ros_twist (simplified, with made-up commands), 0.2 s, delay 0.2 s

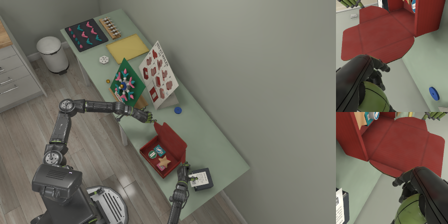R 659 -200 1030, 86 -8 -50, 7 100 -5, 67, tips 15 -12 123, 16 97 126, 6 43 74, -10 40 66, -21 39 59. L 653 241 1033, 86 10 -50, -9 99 4, 70, tips 15 12 123, 15 -103 124, 6 -43 74, -10 -40 66, -21 -39 60. Base. Camera 224 -346 2444, 34 34 -88, 82 -57 10

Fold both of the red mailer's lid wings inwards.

right_twist: {linear: {x: 0.000, y: 0.000, z: 0.000}, angular: {x: 0.00, y: 0.00, z: 0.00}}
right_gripper: {position: 0.068}
right_thumb: {thumb_x: 0.000, thumb_y: 0.000, thumb_z: 0.000}
right_index: {index_x: 0.000, index_y: 0.000, index_z: 0.000}
right_middle: {middle_x: 0.000, middle_y: 0.000, middle_z: 0.000}
right_ring: {ring_x: 0.000, ring_y: 0.000, ring_z: 0.000}
right_little: {little_x: 0.000, little_y: 0.000, little_z: 0.000}
left_twist: {linear: {x: 0.000, y: 0.000, z: 0.000}, angular: {x: 0.00, y: 0.00, z: 0.00}}
left_gripper: {position: 0.072}
left_thumb: {thumb_x: 0.000, thumb_y: 0.000, thumb_z: 0.000}
left_index: {index_x: 0.005, index_y: 0.008, index_z: 0.000}
left_middle: {middle_x: 0.000, middle_y: 0.000, middle_z: 0.000}
left_ring: {ring_x: 0.000, ring_y: 0.000, ring_z: 0.000}
left_little: {little_x: 0.000, little_y: 0.000, little_z: 0.000}
cmd_vel: {linear: {x: 0.000, y: 0.000}, angular: {z: 0.00}}
